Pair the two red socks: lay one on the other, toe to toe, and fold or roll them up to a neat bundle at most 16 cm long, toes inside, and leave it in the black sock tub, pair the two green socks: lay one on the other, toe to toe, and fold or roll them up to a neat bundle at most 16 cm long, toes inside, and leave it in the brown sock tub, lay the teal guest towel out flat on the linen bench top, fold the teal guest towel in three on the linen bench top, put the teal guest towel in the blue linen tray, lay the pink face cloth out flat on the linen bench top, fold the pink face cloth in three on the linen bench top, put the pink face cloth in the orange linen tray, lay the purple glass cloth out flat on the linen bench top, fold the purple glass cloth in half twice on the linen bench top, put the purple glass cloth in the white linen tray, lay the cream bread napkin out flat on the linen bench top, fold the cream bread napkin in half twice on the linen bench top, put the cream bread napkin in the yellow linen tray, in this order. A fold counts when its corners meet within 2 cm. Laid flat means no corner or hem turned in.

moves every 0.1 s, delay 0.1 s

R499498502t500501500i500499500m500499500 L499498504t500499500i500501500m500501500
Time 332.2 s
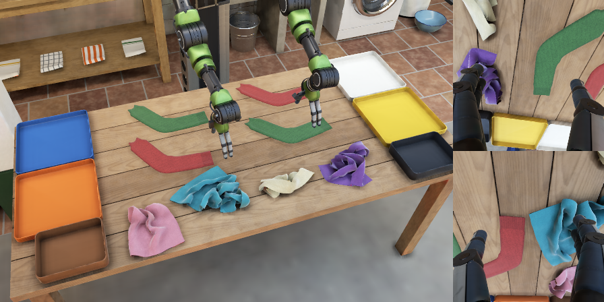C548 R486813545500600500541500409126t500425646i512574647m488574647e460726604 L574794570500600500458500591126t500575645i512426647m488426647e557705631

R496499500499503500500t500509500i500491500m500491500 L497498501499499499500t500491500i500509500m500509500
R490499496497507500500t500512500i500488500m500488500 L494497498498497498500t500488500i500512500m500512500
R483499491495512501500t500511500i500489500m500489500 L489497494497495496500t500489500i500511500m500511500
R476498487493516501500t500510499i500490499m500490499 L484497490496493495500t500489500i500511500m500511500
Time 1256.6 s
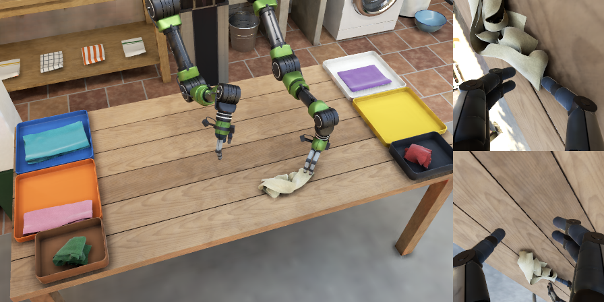C548 R489812537500600500530500595072t500455646i512544647m488544647e455801617 L578840531469576443536564567039t500529645i512473647m488473647e557784632

L496499496
hold
hold
hold
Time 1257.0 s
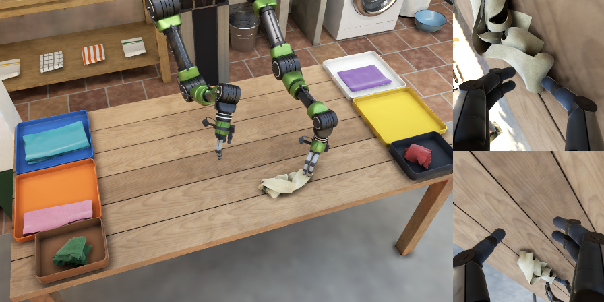C548 R489812537500600500530500595072t500455646i512544647m488544647e455801617 L577840529469576443536564567039t500529645i512473647m488473647e557781630

hold
hold
hold
L499498501
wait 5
L498499501500500499500
L498500500501500499500
L497500499502500499500
L497500498502500499500
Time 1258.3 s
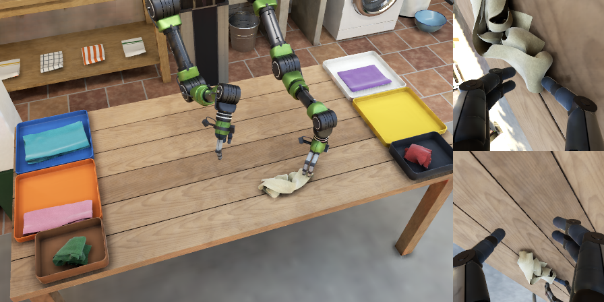C548 R489812537500600500530500595072t500455646i512544647m488544647e455801617 L577840529470577444536564568039t500529645i512473647m488473647e557781630

hold
hold
hold
hold
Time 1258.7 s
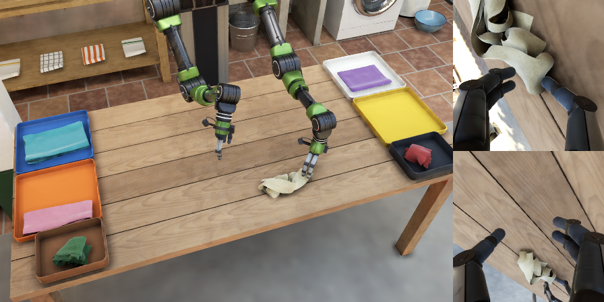C548 R489812536500600500530500595072t500455646i512544647m488544647e455801617 L577840528470578445537563569039t500529645i512473647m488473647e556779628

Li500504501m500504501
Li500508498m500508498
Li500508498m500508498
Li500508498m500508498
Li500508497m500508497
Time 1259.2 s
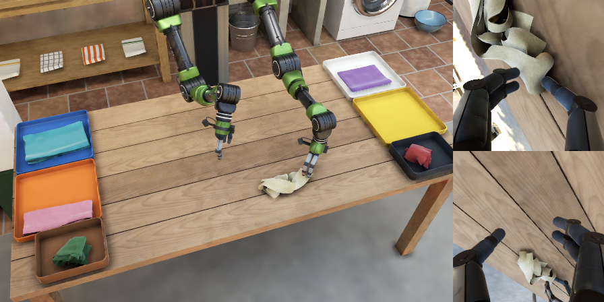C548 R489812537500600500530500595072t500455646i512544647m488544647e455801617 L577840528470578445537563569032t500529645i512480645m488480645e556779628

Li500508497m500508497
Li500508497m500508497
Li500507497m500507497
Li500507497m500507497
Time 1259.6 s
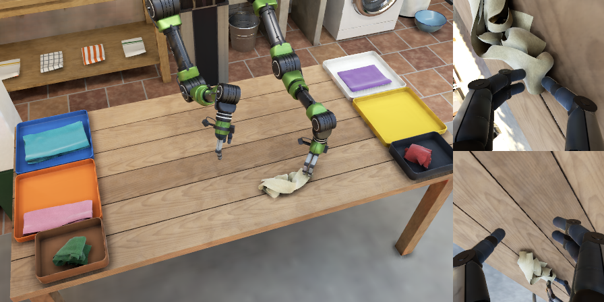C548 R489812537500600500530500595072t500455646i512544647m488544647e455801617 L577840528470578445537563569022t500529645i512489642m488489642e556779628

Li500507497m500507497
Li500507496m500507496
Li500507496m500507496
Li500507496m500507496
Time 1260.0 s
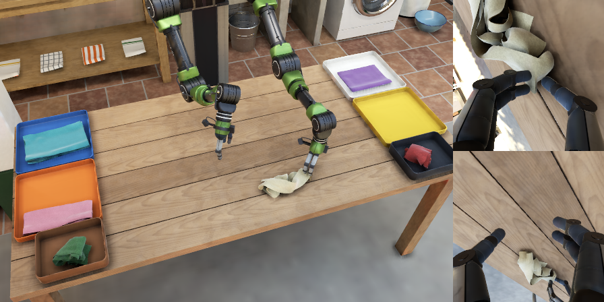C548 R489812537500600500530500595072t500455646i512544647m488544647e455801617 L577840528470578445537563569014t500529645i512497638m488497638e556779628

Li500507496m500507496
Li500507496m500507496
Li500506495m500506495
Li500506495m500506495
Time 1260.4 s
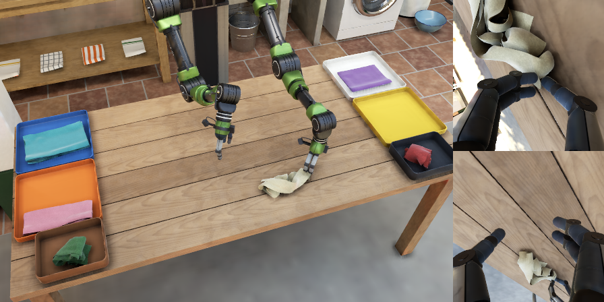C548 R489812537500600500530500595072t500455646i512544647m488544647e455801617 L577840528470578445537563569006t500529645i512505634m488505633e556779628

Li500506495m500506495
Li500506495m500506495
hold
Lm500502498
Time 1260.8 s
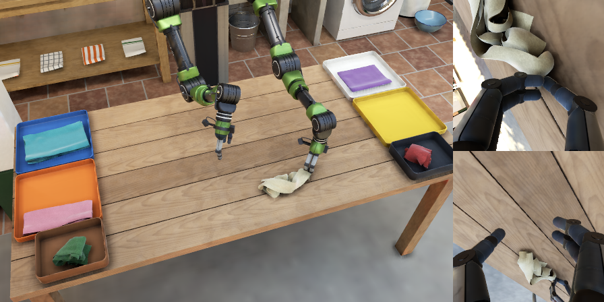C548 R489812537500600500530500595072t500455646i512544647m488544647e455801617 L577840528470578445537563569000t500529645i512512628m488512627e556779628

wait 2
L502497507i500461520m500461520
L505494512500501499500t500507500i500462519m500462519
L507490516501505498500i500467514m500467514
L507486517501509495500i500477504m500477504
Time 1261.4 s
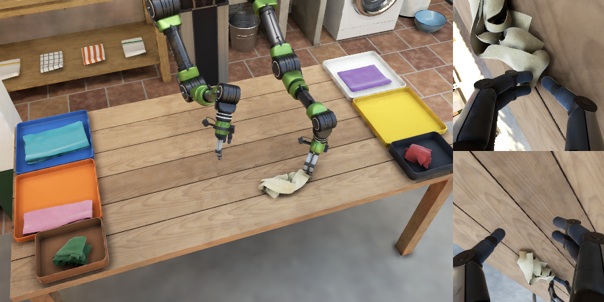C548 R489812536500600500530500595072t500455646i512544647m488544647e455801617 L577840529470578445537562569024t500530645i512489642m488489642e557781629

L506482515502515493500m500486502
L504481513502518491500
L503481509502520491500
L501483506503521490500
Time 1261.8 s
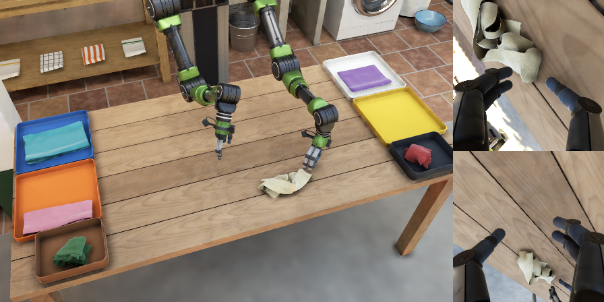C548 R489812537500600500530500595072t500455646i512544647m488544647e455801617 L579835534468581451550558564051t500535645i512467646m488467646e557783631

L500487504503521490500
L500491503503521490500
L499495502503521490500
L499496501502521490500
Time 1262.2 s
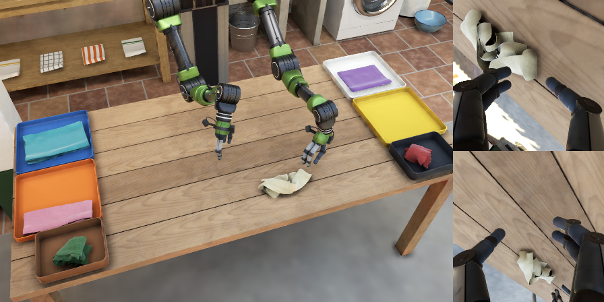C548 R489812537500600500530500595072t500455646i512544647m488544647e455801617 L580831536467586461569550552052t500535645i512466646m488466647e556782630

L499496500502521490500
L499497500502521489500
L499497500503522489500
L498498500503522489500
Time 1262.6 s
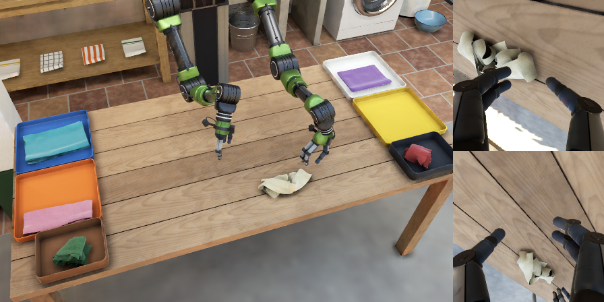C548 R489812537500600500530500595072t500455646i512544647m488544647e455801617 L580830536469590471585540534052t500535645i512466646m488466647e554780628

L498498499503521490500
L498498499502521490500
L498498499502521490500
L497498499502521490500
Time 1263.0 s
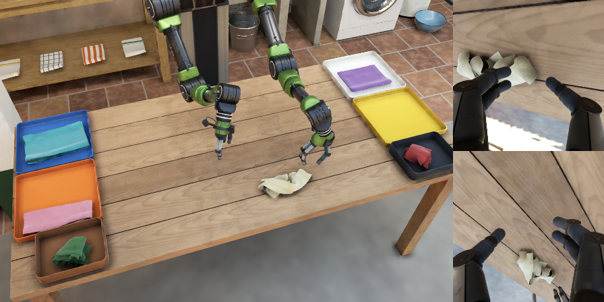C548 R489812537500600500530500595072t500455646i512544647m488544647e455801617 L580830536473595481595529514052t500535645i512466646m488466647e552779627

L497498499503521490500
L497498499503521489500
L497498499502521489500
L496499499502521490500
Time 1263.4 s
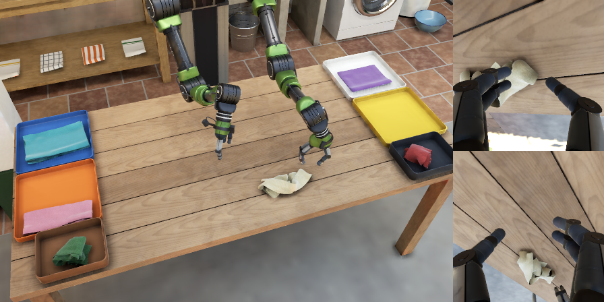C548 R489812537500600500530500595072t500455646i512544647m488544647e455801617 L579830535481598490598518492052t500535645i512466646m488466647e550779626

L496499498502521490500
L496499497502521490500
L495499497502520490500
L495499498502518491500
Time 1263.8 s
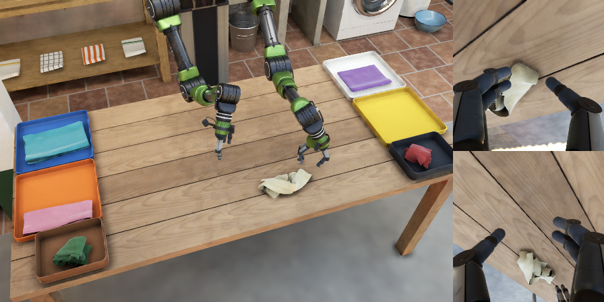C548 R489812537500600500530500595072t500455646i512544647m488544647e455801617 L578830534490599496595508469052t500535645i512466646m488466647e547780626

L495498498502515493500
L497498499501512494500
hold
hold
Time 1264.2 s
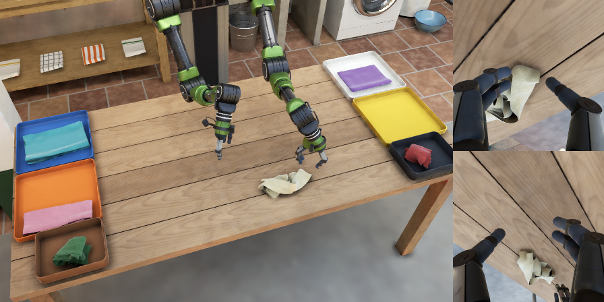C548 R489812536500600500530500595072t500455646i512544647m488544647e455801617 L577830533498600499588501452052t500535645i512466646m488466647e545782627

L499499501
hold
hold
R499501501 L499501501
R499505501e500505499 L499505501e501502497
